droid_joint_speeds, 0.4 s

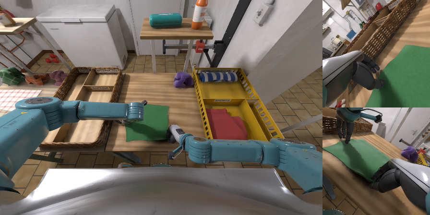R joints 35 38 -87 130 -4 -72 91, 295 -40 23, -5 29 -96, 99 16 0, 4, tips 15 37 125, 21 56 126, 4 56 125. L joints 64 30 -99 106 40 -113 156, 391 208 18, 2 5 -100, -28 -96 -5, 32, tips 15 -24 124, 21 -70 125, 4 -70 125. Torso joints 340. Base. Head 0 57. Camera 127 0 582, 54 0 -84, 0 -100 0

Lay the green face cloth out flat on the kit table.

[0.29, -0.03, -0.01, 0.21, 0.36, -0.21, -0.34, 0.62, 0.000, -0.030, -0.002, 0.000, 0.024, -0.001, -0.001, 0.025, 0.002, 0.16, 0.21, 0.06, 0.34, 0.07, 0.11, -0.26, 0.66, 0.000, 0.000, 0.000, 0.000, -0.002, 0.000, 0.000, 0.000, 0.000, 0.000, 0.000, 0.000, 0.000, 0.00, 0.00]
